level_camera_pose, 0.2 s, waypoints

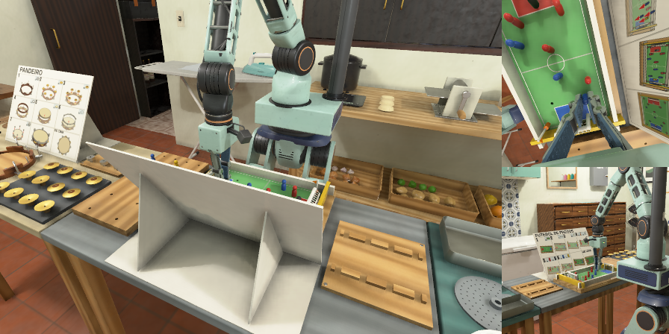R -72 417 616, 0 100 0, -43 0 -90, 13. Base. Camera 1296, 1 50 86, 100 -1 0
R482604404500600500457500410013 B500500500

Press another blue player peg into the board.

R482605404500600500457500410000
